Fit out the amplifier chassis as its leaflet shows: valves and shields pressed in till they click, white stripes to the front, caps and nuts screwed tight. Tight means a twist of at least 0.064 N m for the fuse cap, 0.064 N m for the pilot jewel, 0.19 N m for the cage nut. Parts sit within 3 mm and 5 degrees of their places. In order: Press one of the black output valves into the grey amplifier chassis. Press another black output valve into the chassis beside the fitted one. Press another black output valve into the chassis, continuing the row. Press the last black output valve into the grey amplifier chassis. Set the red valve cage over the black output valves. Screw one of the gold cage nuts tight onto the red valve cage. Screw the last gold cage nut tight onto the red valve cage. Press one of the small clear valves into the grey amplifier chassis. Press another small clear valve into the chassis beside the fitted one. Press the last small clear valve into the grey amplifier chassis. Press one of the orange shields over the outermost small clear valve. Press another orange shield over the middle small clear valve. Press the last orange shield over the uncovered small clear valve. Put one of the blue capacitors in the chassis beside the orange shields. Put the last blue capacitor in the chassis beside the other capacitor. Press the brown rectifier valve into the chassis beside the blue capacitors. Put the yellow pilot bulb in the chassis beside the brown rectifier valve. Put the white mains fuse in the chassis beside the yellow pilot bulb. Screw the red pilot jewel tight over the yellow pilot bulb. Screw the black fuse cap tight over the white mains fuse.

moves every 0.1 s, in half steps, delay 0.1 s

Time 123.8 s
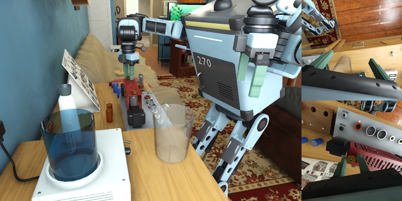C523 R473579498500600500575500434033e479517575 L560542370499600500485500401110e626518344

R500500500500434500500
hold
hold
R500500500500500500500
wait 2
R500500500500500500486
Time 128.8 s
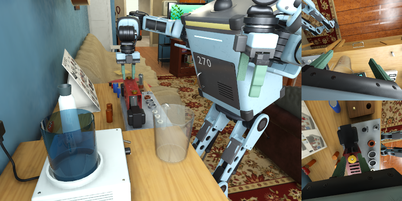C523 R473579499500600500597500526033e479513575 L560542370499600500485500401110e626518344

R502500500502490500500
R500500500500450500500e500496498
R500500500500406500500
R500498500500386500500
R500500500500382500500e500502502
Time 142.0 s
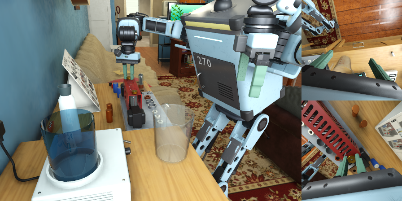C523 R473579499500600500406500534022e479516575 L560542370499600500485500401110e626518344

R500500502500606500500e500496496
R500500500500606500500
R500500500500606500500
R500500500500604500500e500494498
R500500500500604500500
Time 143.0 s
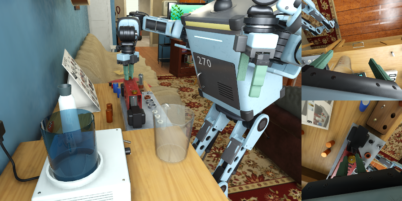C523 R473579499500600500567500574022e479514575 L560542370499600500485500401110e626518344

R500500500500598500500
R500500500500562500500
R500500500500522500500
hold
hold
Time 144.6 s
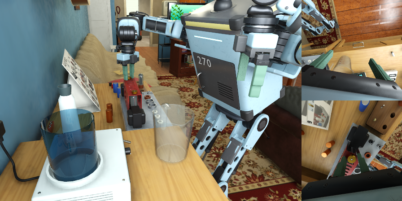C523 R473579499500600500551500586033e479514575 L560542370499600500485500401110e626518344

R500500500500384500500e500502500
R500500500500384500500
R500500502500384500500
R500502502500386500500e500504500
R500500500500386500500
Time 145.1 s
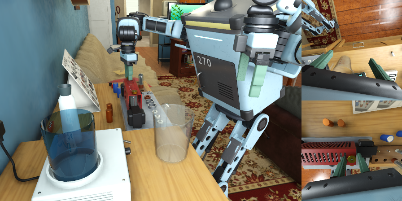C523 R473579499500600500449500586033e479515575 L560542370499600500485500401110e626518344

R500500500500386500500
R500500500500384500500e500502500
R500500500500384500500
R500500500500384500500
R500500500500386500500e500502500
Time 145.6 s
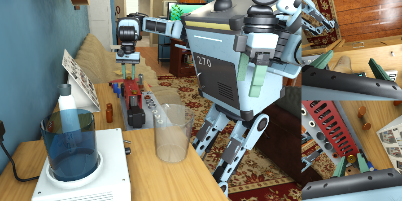C523 R473579499500600500400500495033e479516575 L560542370499600500485500401110e626518344

R500500500500386498500
R500500500500386498500e500498500
R500500500500384500500
R500500500500386500500
R500502500500386500500e500502500
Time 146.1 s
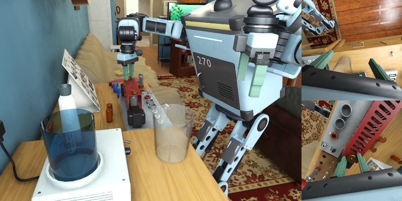C523 R473579499500600500456500410033e479516575 L560542370499600500485500401110e626518344

R500500500500386500500
R500498500500384500500
R502500500500384500500e500502500
R500500500500384500500
R500500500500394500500
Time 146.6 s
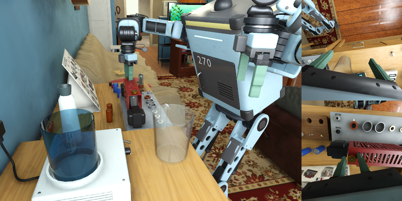C523 R473579499500600500558500419033e479517576 L560542370499600500485500401110e626518344

R500500500500434500500
R500500500500476500500
hold
hold
R500500500500500500485
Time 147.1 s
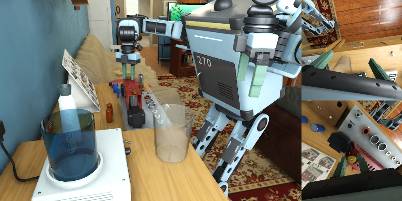C523 R473579499500600500591500458033e479518576 L560542370499600500485500401110e626518344

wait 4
R500500500500500500494
hold
hold
R500500500500544500500e500492498
R500500500500588500500
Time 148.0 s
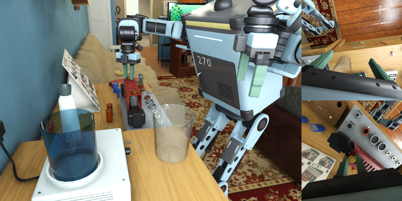C523 R473579499500600500591500458023e479518576 L560542370499600500485500401110e626518344

R498500500500604500500
R498500500500604500500e500496498
R498500500500604500500
R498500500500606500500
R498500500500606500500e500496498
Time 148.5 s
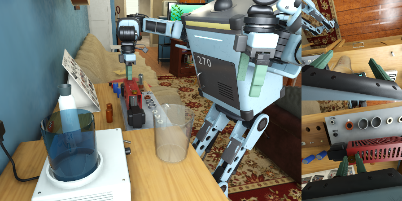C523 R473579499500600500523500403023e479517575 L560542370499600500485500401110e626518344

R498500500500604500500
R498500500500606500500
R498500500500606500500e500494498
R498500500500606500500
R498500500500606500500
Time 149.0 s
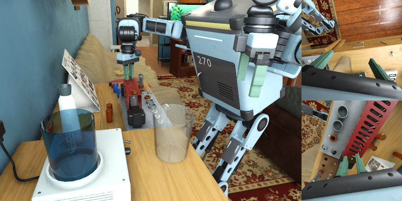C523 R473579499500600500431500427023e479516575 L560542370499600500485500401110e626518344

R498500500502606500500
R498500500502604500500e498494496
R498500500500606500500
R498500500500606500500
R498500500500606500500e500496496
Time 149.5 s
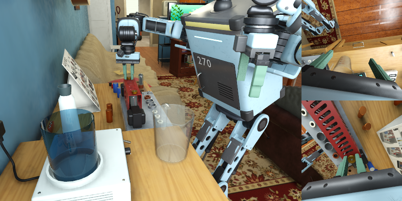C523 R473579499500600500401500517023e479516575 L560542370499600500485500401110e626518344

R500500500500606500500
R500500500500604500500
R500500500500604500500e500494496
R500500500500606500500
R500500500502606500500
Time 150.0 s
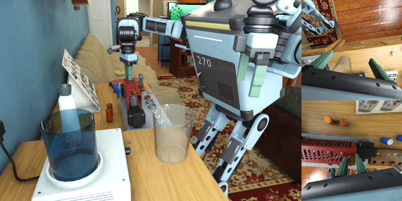C523 R473579499500600500459500591023e479515575 L560542370499600500485500401110e626518344

R500500500502606500500e500492500
R500500500500606500500
R500500498500608500500
R500500498500608500500
R498498498500608500490e500492498
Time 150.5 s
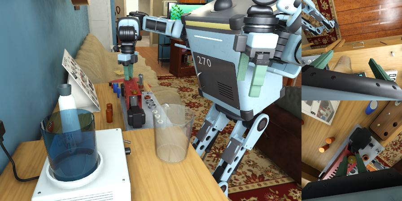C523 R473579499500600500553500585025e479514575 L560542370499600500485500401110e626518344

R498498500500600500500
R498498498500562500500
R498498498500524500500
hold
R498500498500502502504
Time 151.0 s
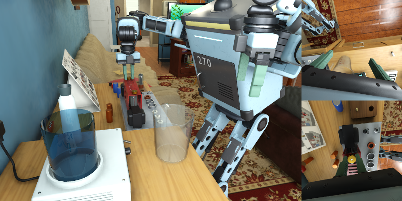C523 R473579499501600500594499533024e479513575 L560542370499600500485500401110e626518344

hold
hold
R498500498500500500515
R498500498498500500509
R500500500
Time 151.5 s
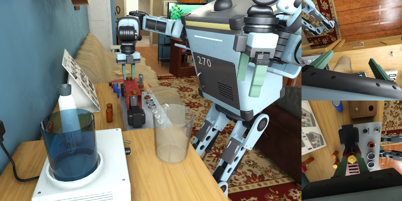C523 R473579499500600501595500533038e479513574 L560542370499600500485500401110e626518344

hold
hold
hold
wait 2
R502480502
R502462508502496500500
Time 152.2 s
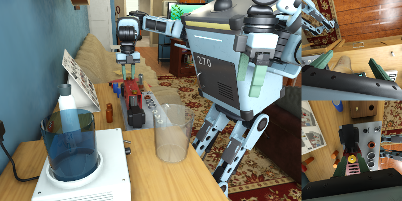C523 R473579499500600500594500533033e479513575 L560542370499600500485500401110e626518344

R498460530500482500500
R495472558500466500500
R491500588500450500500
R492526606500438500500
R494540612500436500500
